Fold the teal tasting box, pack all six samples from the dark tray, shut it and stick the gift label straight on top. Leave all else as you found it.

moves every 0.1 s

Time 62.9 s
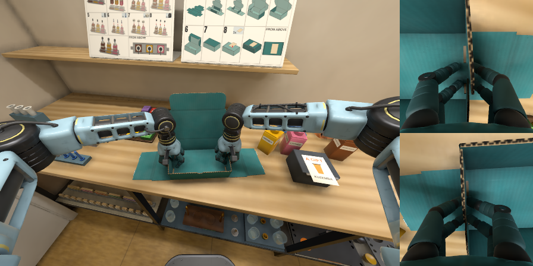C543 R527618334500600500400500500000t518492632i519506625m481506626r481493626e588541293 L471621332500600500400500496015t519513631i519481632m481486631r481516631e406553293 E500543

Lt500495500i500504499m500505500r500496500
Lt500495500i500501499m500505500r500496500
Lt500494500m500505500r500496500
Lm500505500r500501500
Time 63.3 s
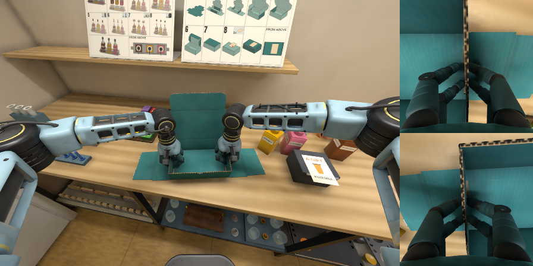C543 R527618334501600500400501500000t518492632i519506625m481506626r481493626e588541294 L470621332500600500400500496009t519507631i519482631m481492631r481511631e406553293 E500543

L500504499t500494497i500509497m500508496r500492497
Lt500483490i500528487m500526484r500474486
Lt500473481i500541473m500537469r500460471
Lt500475481i500538471m500540464r500458465
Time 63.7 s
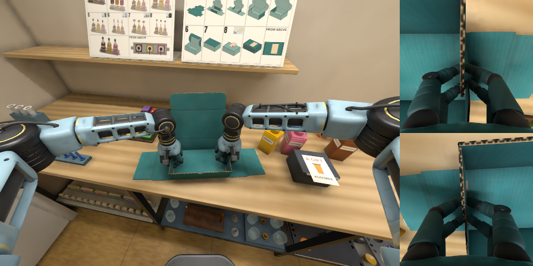C543 R527618334501600500400501500000t518492632i519506625m481507626r481493626e588541294 L470621332499600500400499497000t519499627i519494627m481496629r481509629e406553293 E500543

Lt500479484i500532475m500539464r500458465
R493502499 L493502499t500479484i500538469m500538465r500460466
R479502498 L479502499
R466502497 L465502498t500480485
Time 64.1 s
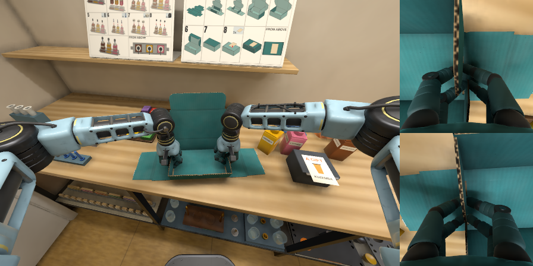C543 R526618334501600500400501500000t518492632i519506625m481506626r481493626e586541294 L469621332500600500400500497000t519498626i519489629m481496629r481508629e404553292 E500543

R456502497 L456502498
R457502497 L457502498
R464502497e471501509 L464502498
R477502497 L476502499
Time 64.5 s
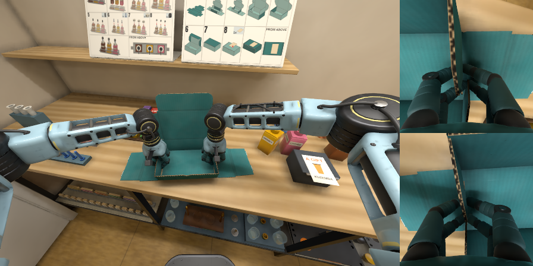C543 R512618333501600499400501500000t518492632i519506625m481506626r481493626e576542298 L456621332500600500400500497000t519498626i519490629m481496629r481508629e396554286 E500543

R490502498 L489502499
L498502499
R501502499
hold
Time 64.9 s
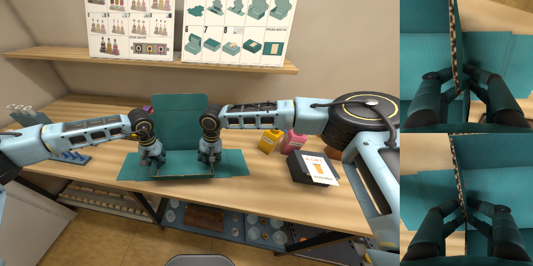C543 R510618333501600500400501500000t518492632i519506625m481506626r481493626e574541299 L453621332500600500400500497000t519498626i519490629m481496629r481508629e394554284 E500543

hold
L500504499
L500507499
L500509499
L500511499
L500512499
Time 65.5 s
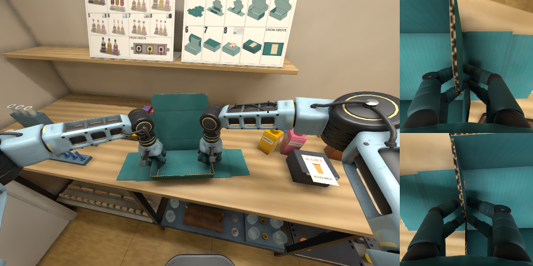C543 R510618333501600500400501500000t518492632i519506625m481506626r481493626e574542299 L453622332500600500400500497000t519498626i519490629m481496629r481508629e394554285 E500543

hold
hold
Rt500494500i500509502m500503500r500497500
Rt500483500i500511501m500509500r500491500 L500513499
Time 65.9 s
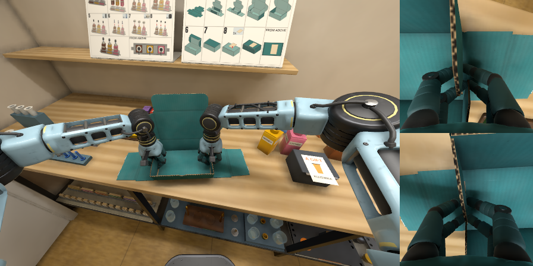C543 R510618333501600500400501500002t518490632i519508626m481508626r481492626e574542299 L453622332500600500400500497000t519498626i519490629m481496629r481508629e394554285 E500543

Rt500487497i500509500m500508498r500492498 L500514499
Rt500483499i500510500m500507498r500493498
Rt500489499i500516502m500514502r500486502
Rt501493501i500513504m500514504r500486504
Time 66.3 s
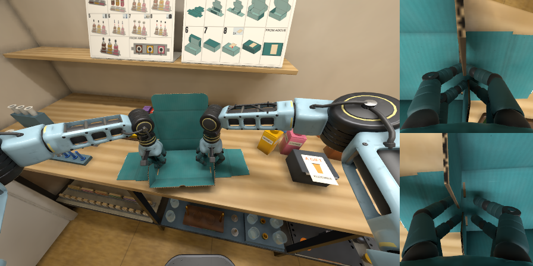C543 R510619333500600500400500500035t518471631i519523627m481519626r481480626e574542300 L453622332500600501400500497000t519498626i519490629m481496629r481508629e394554285 E500543

Rt501499500i500508503m500510504r500491504
Ri500503503m500505503r500495503
Ri500501502m500503503r500497503
Rr500498502 Lt500484489i500532477m500533473r500465474
Lt500490493i500525484m500527481r500472482
Lt500495497i500516491m500519488r500480489
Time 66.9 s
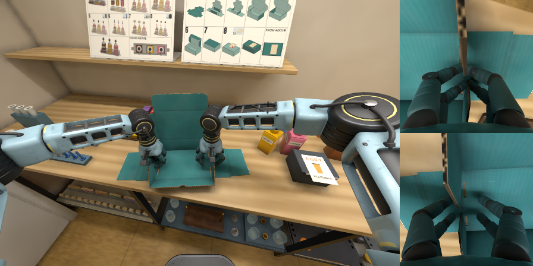C543 R510619333500600500400500500041t519471631i519528631m481528631r481472631e574542300 L453622332500600501400500497000t519499626i519490629m481496629r481508629e394554285 E500543

Lt500501500i500506496m500511494r500489495
Lt500507503i500496501m500501500r500498500
R501486502500499502500t500492500i500509500m500509500r500491500 Lt500507503i500494502m500500501r500499501
R504464505500497505500 Lm500500501r500499501
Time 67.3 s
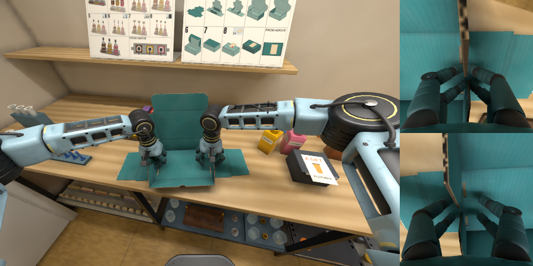C543 R510618333500600500400500500043t519470631i519529631m481529631r481471631e574542299 L453622332500600501400500497000t519504628i519490628m481496628r481509628e394554285 E500543

R504463505500497505500 Lt500496498i500506497m500512495r500487495
R503475503 Lt500484491i500523486m500527482r500471483
Lt500475482i500535472m500538467r500460468
L499513500m500538467
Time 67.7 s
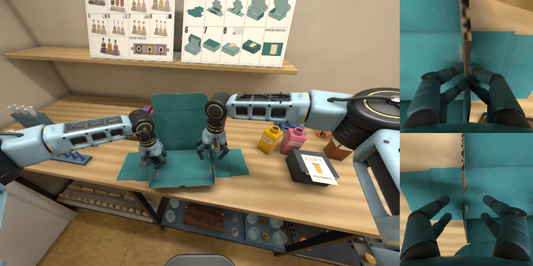C543 R511608334495600500400495497057t519464631i519537631m481536631r481463631e578539298 L453622332499600502400499497000t519501627i519492627m481496628r481509628e394554285 E500543

Lt500477484i500534473
L499513499
R500499501 Li500535473
R500494502500500501500 L499514499
R507487502500499505500 Lt500478485i500534474m500537469r500461470
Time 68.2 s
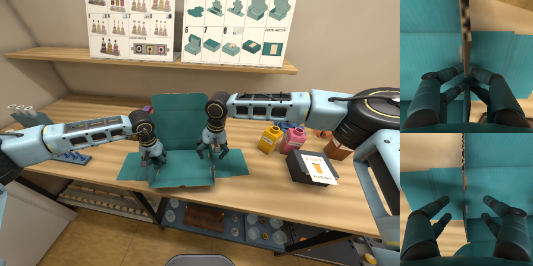C543 R511608334495600500400495498057t519464631i519537631m481537631r481463631e578539298 L453622332499600502400499497000t519501626i519492627m481496628r481509628e394554285 E500543

R527479504499499514500 Lt500484489i500527482m500531477r500467478
R549477505499498524500 Lt500489493i500519488m500525484r500474485
R567486506498499531500e584524453 Lt500495497i500511494m500517491r500482492
R575502505498499534500e580534444 Lt500501500i500501499m500508497r500491497
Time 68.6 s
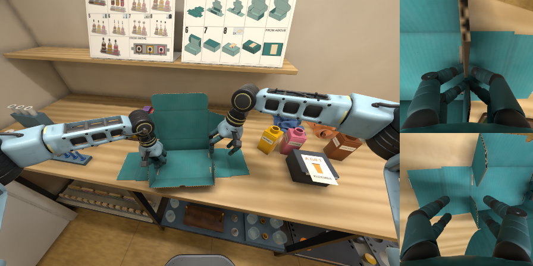C543 R523601336474596499404474496057t519463631i519537631m481537631r481463631e597542289 L453622333499600502400500497000t519502627i519492627m481496628r481509628e394554285 E500543

R575521505498500534500e565540444 Lt500504502i500495502m500502500r500497500
R567534504499500530500e547538451 Lt500491496i500514493m500519490r500479490
R547540503499501521500 Lt500480487i500529480m500533475r500465476
R526536502 Lt500476483i500535473m500538468r500460469
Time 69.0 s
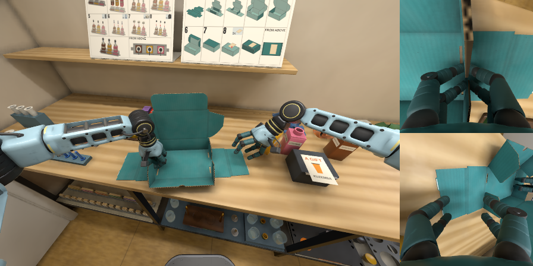C543 R544609337441581498419441496057t519463631i519537631m481537631r481463631e614554273 L453622333499600502400499497000t519502627i519491627m481496628r481509628e393554285 E500543

R509525501499500504500
R502512501500500501500 Lt500478484
Lt500478484i500535473
R499501501
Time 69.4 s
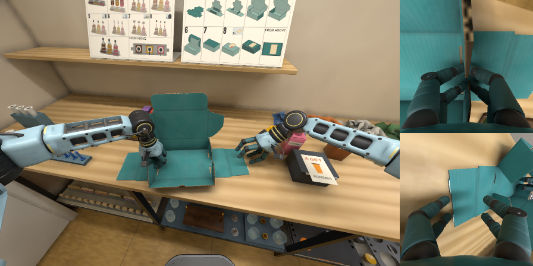C543 R547615337438579497421438497057t519463631i519537631m481537631r481463631e615557272 L453622333499600502400499496000t519501626i519491627m481497627r481509628e394554285 E500543

Lt500477484
Li500536473r500460469
Lt499478485i500534474m500536469r500461470
Lt499483489i500527482m500531477r500466478
R497503501 Lt500481487i500531478m500534473r500464474
R495506501 Lt500478484i500534473m500537468r500460469
R493507501 Li500535473
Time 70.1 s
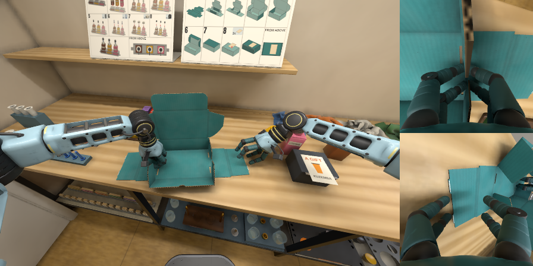C543 R547616337438579498421438497057t519463631i519537631m481537631r481463631e615557272 L453622333499600502400499496000t519501627i519491627m481497627r481509628e394554285 E500543

R491505501 Lt500477484
R490503500
R489501500 Li500536473
R488501500
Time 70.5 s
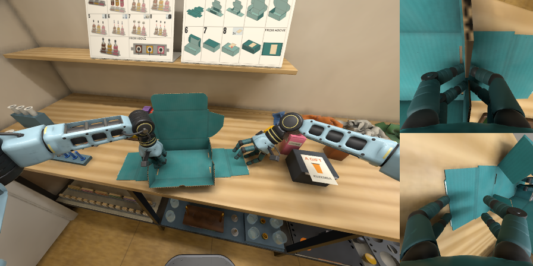C543 R544617337438579498421438497057t519464631i519537631m481537631r481463631e614558273 L453622333499600502400499496000t519501627i519491627m481497627r481509628e394554285 E500543

R488501501t500499500
R490501501
R491501501
R493499500
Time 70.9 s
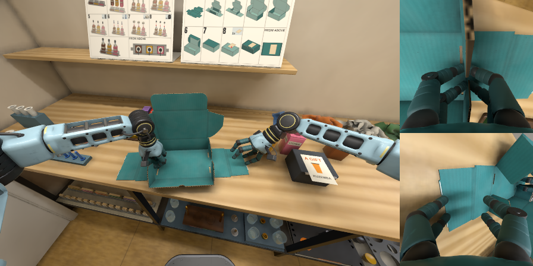C543 R542616337439579498421439497060t519460631i519537631m481537631r481461631e613557274 L452622333499600502400499496000t519501627i519492627m481497627r481509628e393554286 E500543

R494496500i500497500m500497500r500503500
R494492500t500508500i500490499m500490499r500511500
R493486501
R491481501
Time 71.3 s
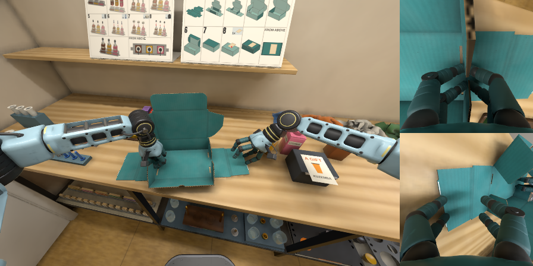C543 R542615337439580498421439497057t519459631i519533631m481532631r481459631e613557274 L452622332499600501400499496000t519501627i519492627m481497627r481509628e393554285 E500543

R486476500i500497500m500497500
R482475500e496490505
R477475500
R490491500t500510500i500499500r500513499
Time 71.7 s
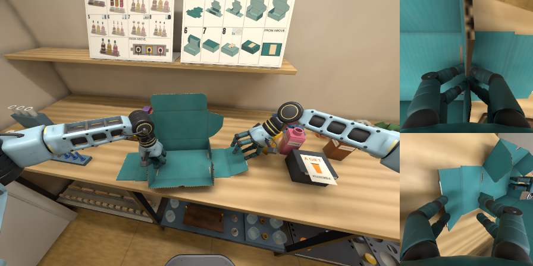C543 R538606337440580498420440497051t519461631i519528630m481527630r481461631e612554275 L452623333499600502400499496000t519501627i519492627m481497627r481509628e393555285 E500543

R512515501
R525532502t500505500i500502500m500502500r500507500
R522537502t500501500i500504500m500504500r500502500
R512528501t500498500i500505500m500505500r500499500
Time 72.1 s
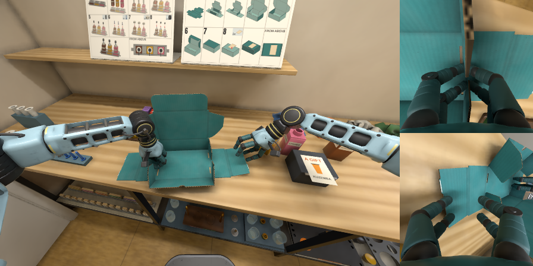C543 R544612337439579497421439497044t519468631i519529630m481529630r481470631e614557273 L453623333499600501400499496000t519501627i519492627m481497627r481509628e394554285 E500543

Rt500495501i500508501m500508501r500493501 L498515499
Rm500507501 L498514499
hold
Rt500499500r500498500
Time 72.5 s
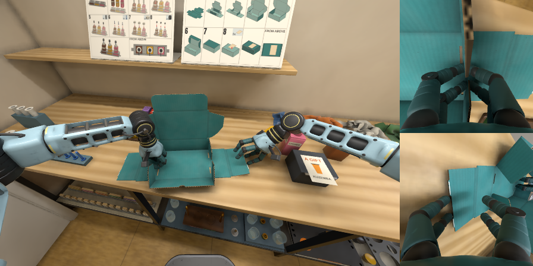C543 R545616337438579498421438497056t519463632i519536631m481536631r481463631e614558273 L453623333499600501400499496000t519501627i519492627m481497628r481509628e394555285 E500543

hold
R498501501i500501500
R496503501
R492504500
R488504500
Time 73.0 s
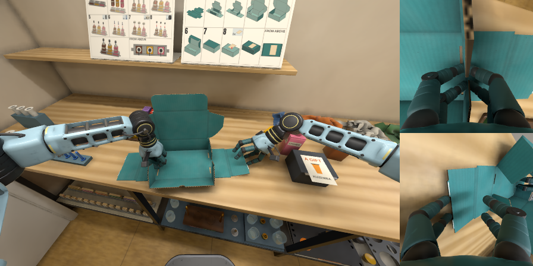C543 R544617337438579497421438497057t519463631i519537631m481537631r481463631e614558273 L453623333499600501400499496000t519501627i519492627m481497627r481509628e394555285 E500543

R485502500
R483499500
R481494501e495495508
R481482501e496491507
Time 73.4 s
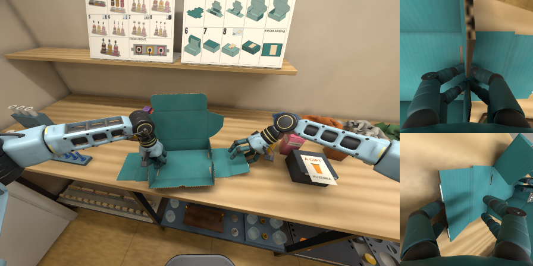C543 R539616336438579497421438497058t519463631i519537631m481537631r481462631e613558275 L453622333499600501400499496000t519501627i519492627m481497627r481509628e394554286 E500543

R479470501e494487508
R474461500
R468458499
R462458499t500500499
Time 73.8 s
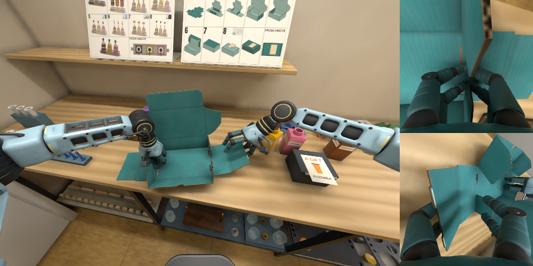C543 R531603336439579498421439497058t519463631i519537631m481537631r481462631e611553277 L453622333499600501400499496000t519501627i519492627m481497627r481509628e394554285 E500543

R456459499499500500500
R451465499e478482521 Lt500476483
R446471499t499501500 Li500535474
R443481499500500500500r500502500
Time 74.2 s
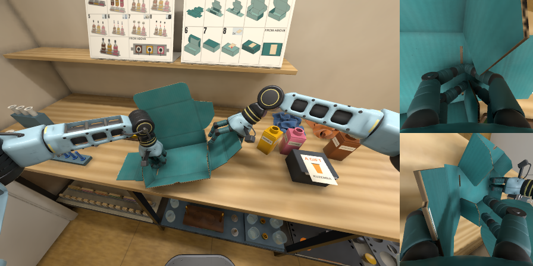C543 R515592336439579497421439497059t518462631i519537631m481537631r481462631e604548284 L453622333500600501400500496000t519501627i519492626m481497627r481509628e394554285 E500543

R444490499t499502500
R456498499
R474502499t500503500
Rr500503500
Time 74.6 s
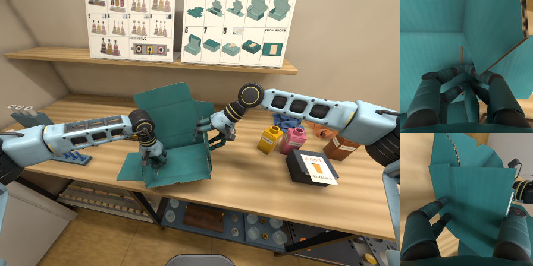C543 R502590335439579497421439497058t518462631i519537631m481537631r481462631e596546290 L453622333500600501400500496000t519501627i519492626m481497627r481509628e394554285 E500543

hold
Rt501503501 Lt500480486i500530479m500533474r500463474
R495502501500500500500 Lt500485491i500523486m500527482r500470482
R487505500r500504500 Lt500491495i500514493m500519489r500477489
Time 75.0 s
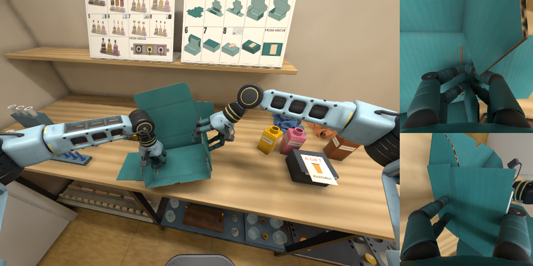C543 R502590335439579497421439497058t519463632i519537631m481537631r481462631e596546291 L453622333499600501400500497000t519502627i519492626m481497628r481509628e394554285 E500543

R479511500 Lt500492497i500512495m500516492r500481492
R476520499500500501500r500504499 Lt500482488i500527482m500531477r500466477
R474528499 Lt500476482i500534474m500537468r500459468
R475532499t500509500r500510500
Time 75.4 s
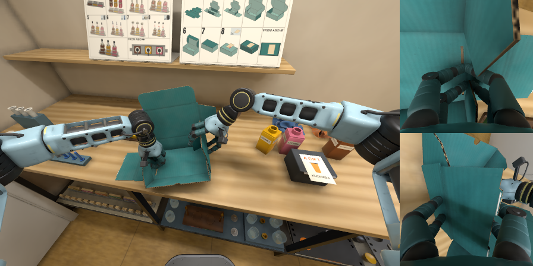C543 R497595335441581497419441497070t519451630i519537631m481537631r481451629e591546293 L451622333498600502400498496000t519502627i519493626m481498627r481510629e392554286 E500543

R474531500500500500500t500516501r500516501
R475527500501500493500t500521501r500521501e480499510
R477523500501500486500t500524501r500525501e469489513 Lt499475483i500534474
R478520499501500482500t500527500r500528501e463484513 Lm500534469r500457466
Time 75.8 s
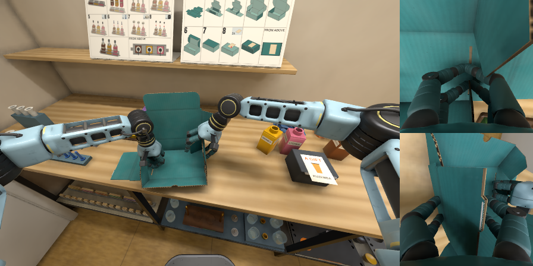C543 R495602335450587498413450497072t519449630i519537631m481537631r481449629e585545296 L451622333498600501400498496000t519502627i519493626m481500627r481512629e393554285 E500543

R478521499501500480500t500530499r500530500
R480520500501500479500t500531499r500532500 L504515499m500533470
R481521500502500479500t500533498r500534499
R482523500501500479500t500534497r500536498 Lt500475483r500454465
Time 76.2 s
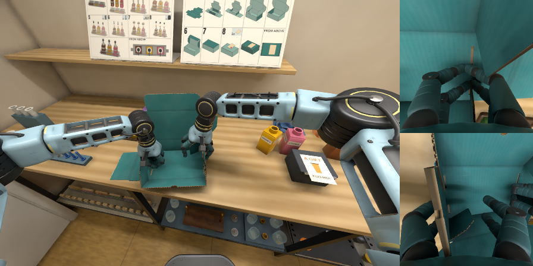C543 R494607335481598499402481497068t519453630i519537631m481537631r481452630e571540300 L450622333496600501400497495000t518502627i519493627m481502627r481514630e393554286 E500543

R482522500501500482500t500535496r500537497
R497501503500500500500t499536496r500538496 L497502502500500500500
R498498503500500505500t499536496r500539495
R498498503t499534495r500538494 L499502502500500499500
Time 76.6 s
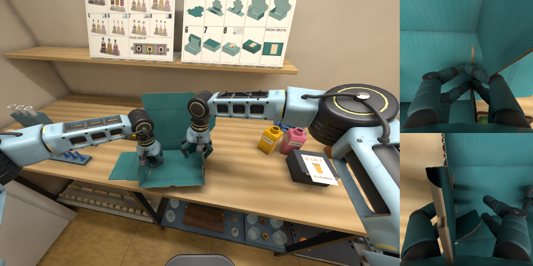C543 R496607335490600499401490497053t518468631i519537631m481537631r481467632e566538299 L449622333494600501400495494000t519502628i519493627m481503627r481515630e394554285 E500543

L505503500r500453464
Rt500521495r500525493
Rt500518495r500522493
Rt500517496r500521494 Lr500451462
Rt500515496r500519494
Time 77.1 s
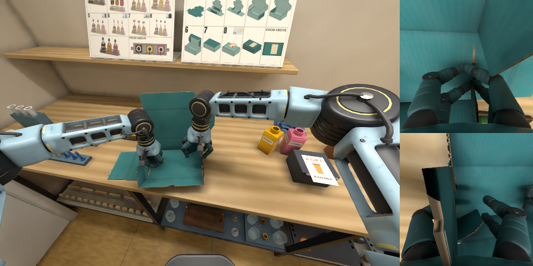C543 R496607335489599499401489497050t518471631i519537631m481537631r481470632e567538299 L449622333495600502400495494000t519501628i519492627m481504626r481517631e394554284 E500543

Rt500514496r500518494
Rt500512497r500517495
Rt500511497r500516495
Rt500511498r500515496
Rt500510498r500514496
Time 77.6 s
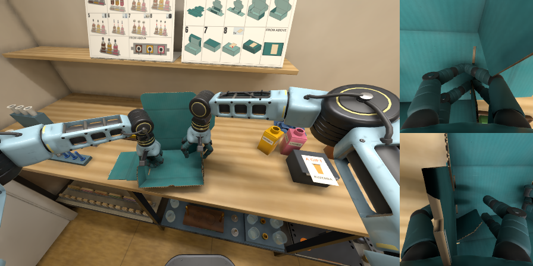C543 R496607335489599499401489497052t519468631i519537631m481537631r481468631e568538299 L450622333495600502400495494000t519501628i519492627m481504626r481517631e394554284 E500543

Rt500510498r500514496 Lm500529471
Rt500509498r500513496
R496501499t500509499
R507488499500500504500t500508499r500513497 Li500535472
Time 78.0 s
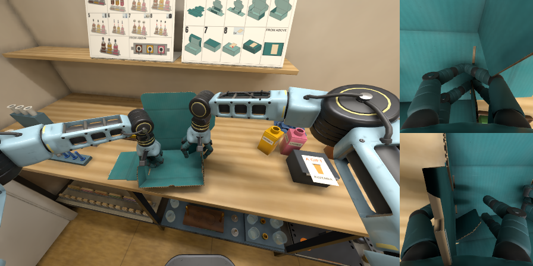C543 R496608335489599499401489497054t519467631i519537631m481537631r481466631e568538299 L450622333495600502400495494000t519501628i519492627m481504626r481517631e394554284 E500543

R520471498500500505500r500513497e528488491
R533456498500500507500t500507499r500511498e541483485
R540448496500500507500t500502500r500506499e544481481 Li500535473
R537450486t500492501r500500501 Lm500531470r500453463
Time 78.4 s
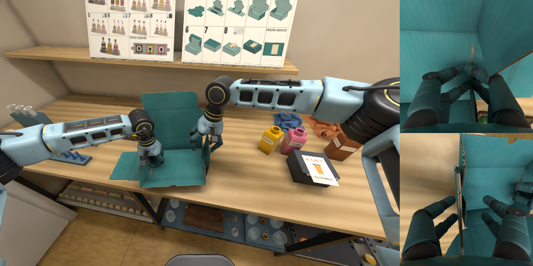C543 R505594334481598500402481497047t519473630i519537631m481537631r481476629e579534295 L451622333496600502400496495000t519501628i519492627m481503627r481514631e395554284 E500543

R529457474500500501500t500490501r500496501
R511473460500500498500t500491501r500494502
R493490449499500495500r500490502
R479503443499500494500r500491501e489485498
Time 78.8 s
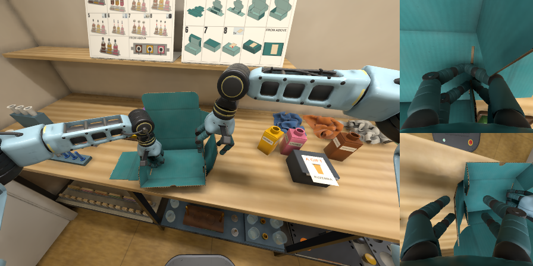C543 R508586321483599500402483497057t519464631i519537631m481537631r481469631e587529290 L451622333496600502400496495000t519501628i519492627m481503627r481514631e394554284 E500543

R473509440499500494500r500492501e481484501
R467514444499500494500r500495500e470485505
R461518449499500494500r500496500e459489509
R454522457499500494500r500499500e446492512
